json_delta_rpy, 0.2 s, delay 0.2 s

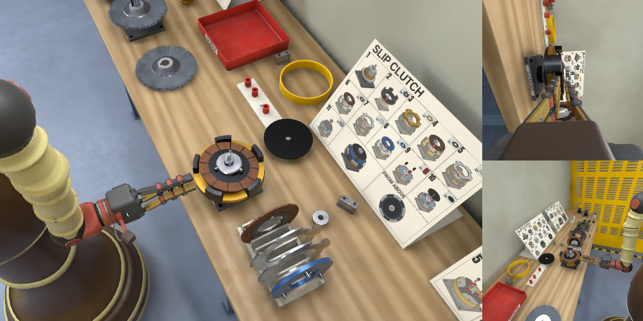R 523 -32 97, 94 34 -4, 3 1 100, 10. Base. Camera 609 -535 962, 5 53 -84, 99 -10 0

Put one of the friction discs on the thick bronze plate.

{"arm": {"position": {"x": 1.6, "y": -0.2, "z": 7.7}, "rotation": {"roll": -1.1, "pitch": 2.7, "yaw": 0.2}}}
